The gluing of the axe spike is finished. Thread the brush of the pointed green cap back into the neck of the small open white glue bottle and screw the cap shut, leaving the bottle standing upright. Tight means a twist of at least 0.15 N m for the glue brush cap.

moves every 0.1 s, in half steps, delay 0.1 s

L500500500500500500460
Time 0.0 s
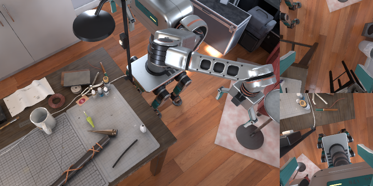C560 R476690457500600500442500581144e438640531 L594714349500600500558500419144e520664387

L502490518501488493460
L508476545503468484460
L513456581504440471460
L513440614506416460460
L510430633506398452461
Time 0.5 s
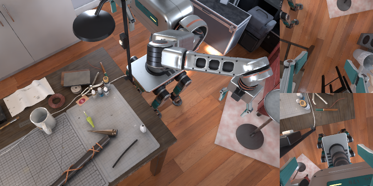C560 R476690457500600500442500581144e438640531 L595710356509600502572495431093e516667387

L503428640506390446500
L494430638504386445500
L486432635501384442500
L475436629500384441500
L467440623498384439500
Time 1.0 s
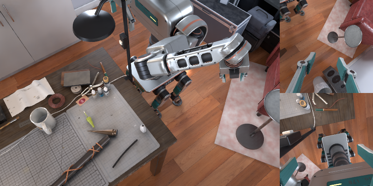C560 R476690457500600500442500581144e438640531 L595697382536591521593464495059e505685385

L456444617495386437500e510600466
L449448610494386435500e519598464
L439454604492388431500
L430458598491388430500
L420464589491390427500
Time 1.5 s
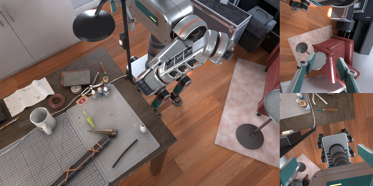C560 R476689458500600500442500581144e438640531 L586687404546574549549433556059e507704379

L409470582489392423500
L399476576490394418500
L389482567490394416500e582592463
L377490559491396414500
L367498549491398411500
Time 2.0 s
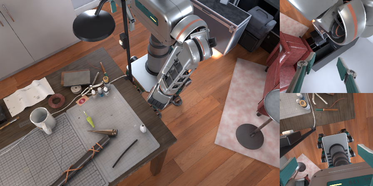C560 R476690457500600500442500581144e438640531 L565681421535555576457438565059e522727370

L352506539491400408500
L340518525491404406500e605558476
L331530511491408408500e598544481
L326540499493414413500e586532486
L325548485492420420500e573518488
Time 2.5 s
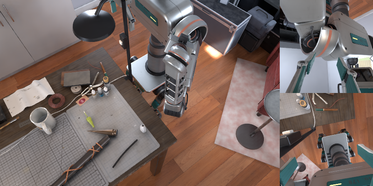C560 R476690457500600500442500581144e438640531 L539683426516545588406481527059e537737366

L329556472492428425500e558506490
L334564460490436434500e543494491
L337572450489444441500e529486491
L343578441486450450500e517478491
L347582434485456457500
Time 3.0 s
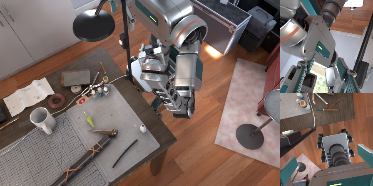C560 R476689457500600500442500581144e438640531 L506695420500546589405528485059e547738364

L352586428483460465500
L359590421480466471500
L365594416478470480500
L371596410475474486500
L376600404473478491500
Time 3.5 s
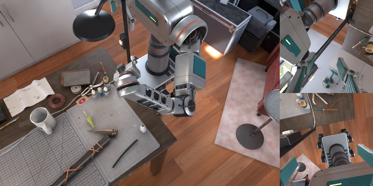C560 R476689457500600500442500581144e438640531 L479711407492557582420545461059e546732363

L380602400470482497500
L386604397468486503500
L391606394466490507500
L397606391464492513500
L401608386461496519500
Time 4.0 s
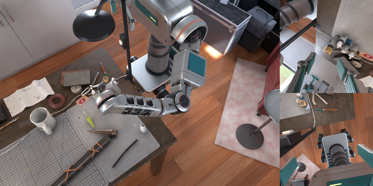C560 R476689457500600500442500581144e438640531 L456731388486571569425538446059e539724363

L406610383460500523500e453504517
L409612380459502528500
L419606389460504529500
L431592400463504526500
L451566426471504523500
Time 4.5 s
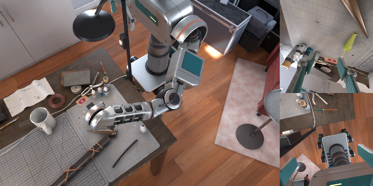C560 R476690457500600500442500581144e438640531 L439752367475582551420512441059e529724366

L471538455
hold
hold
hold
hold
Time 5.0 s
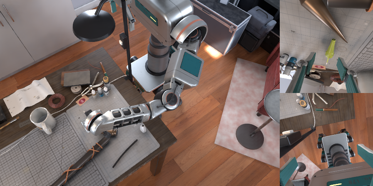C560 R476690457500600500442500581144e438640531 L434759360469585544419500442059e527726367

L499504499499500499488
L487526502
L478548504
L474558508
L478552510
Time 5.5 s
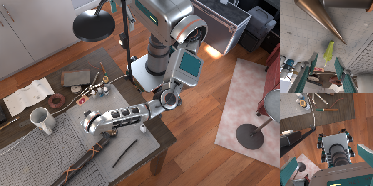C560 R476690457500600500442500581144e438640531 L432763360470585543419500442047e526727368

L486534509
hold
L497506503499500501500
L499502501499500501460
L500500500500500500460
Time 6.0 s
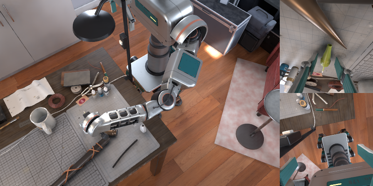C560 R476689457500600500442500581144e438640531 L430768361469585543419500442047e524730369

L500500500500500500460
L500500500500500500460
L500500500500500500476
hold
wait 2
L503466500497508506500
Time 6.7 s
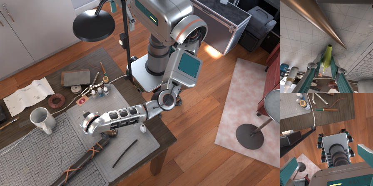C560 R476690457500600500442500581144e438640531 L430768361469585543419500442024e524730369

L511436499496518513500
L532412494490542532500
L559412491485566549500
L586420486478588566500
L604428483474598576500
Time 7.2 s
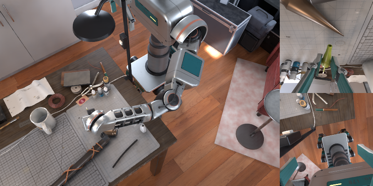C560 R476690457500600500442500581144e438640531 L437755360464581546408477469024e533726365

L614436481470602584500
L618440483469602588500
L618446483465600592500e615508486
L619452481462596595500
L619458481458592597500
